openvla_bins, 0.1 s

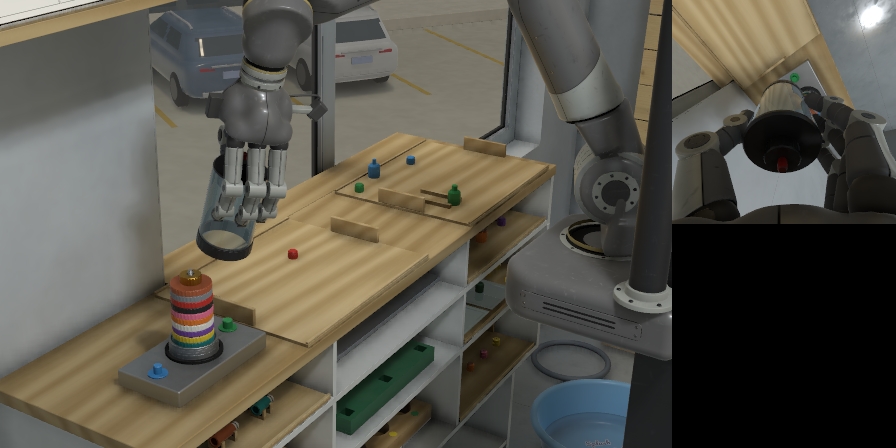R -140 -41 1534, -24 83 51, 32 56 -76, 72, tips 0 -50 176, 30 35 178, 0 45 178, -30 33 178. Base. Camera 812, 1 -92 -39

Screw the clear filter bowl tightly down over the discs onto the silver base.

124 131 121 129 124 126 96 128 128 128 128 128 128 128 128 128 128 128 128 128 128 128
